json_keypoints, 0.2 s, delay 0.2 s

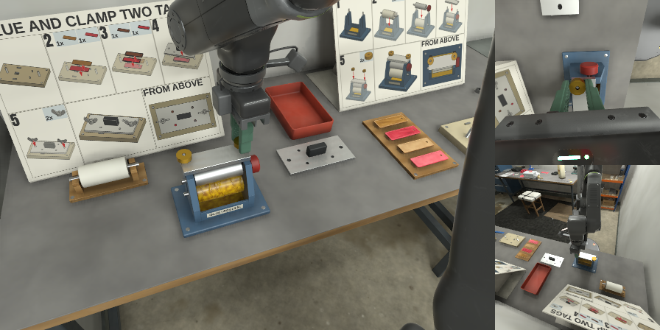R 544 -107 130, 0 1 -100, -95 32 0, 24. Base. Camera 210 187 535, 50 -47 -72, -66 -75 2
{"arm": {"points": [544.2, -107.7, 250.5, 565.3, -114.0, 130.4, 523.4, -100.1, 130.5]}, "base": [0.0, 0.0, 0.000]}

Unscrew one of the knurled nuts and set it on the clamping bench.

{"arm": {"points": [543.9, -107.6, 251.7, 552.9, -101.8, 131.7, 535.8, -112.2, 131.6]}, "base": [-0.2, 0.1, 0.000]}
